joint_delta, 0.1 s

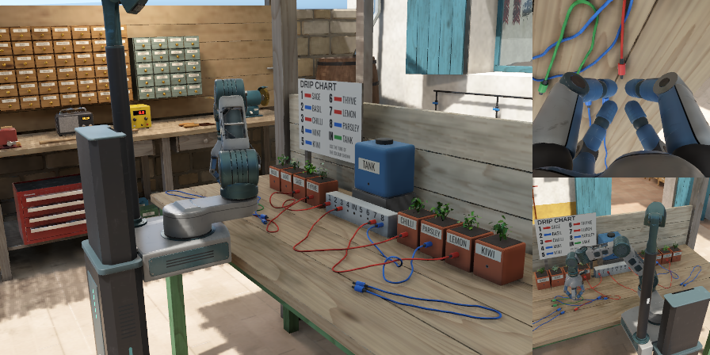R joints 3 -73 32 83 0 65 -91, 372 409 959, 0 0 -100, -95 31 0, 21, tips 0 -20 157, 20 0 158, 0 20 157, -20 0 158. Torso joints 593. Base. Camera -435 -1427 1466, 45 86 -24, 88 -48 -3

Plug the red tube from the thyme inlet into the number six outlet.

R511490540529500431499494t500502500i498500500m500498500r502500500 B500500500
